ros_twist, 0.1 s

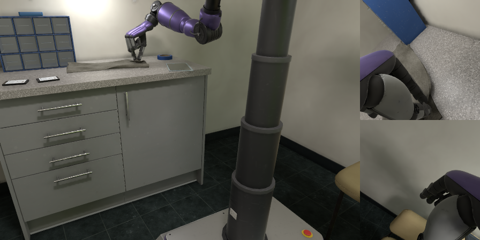R 660 78 1328, 0 0 -100, 100 0 0, 168, tips 26 -18 216, 37 182 218, 7 183 219, -22 184 213, -49 181 180. L -117 1049 952, -3 0 -100, 98 -20 -3, 0, tips 26 -64 218, 29 -91 220, 11 -79 109, -18 -75 98, -39 -73 89. Camera -663 -636 1231, 43 82 -39, 89 -46 0

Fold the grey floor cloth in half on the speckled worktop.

right_twist: {linear: {x: 0.000, y: 0.000, z: 0.000}, angular: {x: 0.00, y: 0.00, z: 0.00}}
right_gripper: {position: 0.168}
right_thumb: {thumb_x: 0.000, thumb_y: 0.000, thumb_z: 0.000}
right_index: {index_x: 0.000, index_y: 0.000, index_z: 0.000}
right_middle: {middle_x: 0.000, middle_y: 0.000, middle_z: 0.000}
right_ring: {ring_x: 0.000, ring_y: 0.000, ring_z: 0.000}
right_little: {little_x: 0.000, little_y: 0.000, little_z: 0.000}
left_twist: {linear: {x: 0.020, y: 0.042, z: -0.018}, angular: {x: 0.00, y: 0.00, z: 0.00}}
left_gripper: {position: 0.000}
left_thumb: {thumb_x: 0.000, thumb_y: 0.000, thumb_z: 0.000}
left_index: {index_x: 0.000, index_y: 0.000, index_z: 0.000}
left_middle: {middle_x: 0.000, middle_y: 0.000, middle_z: 0.000}
left_ring: {ring_x: 0.000, ring_y: 0.000, ring_z: 0.000}
left_little: {little_x: 0.000, little_y: 0.000, little_z: 0.000}
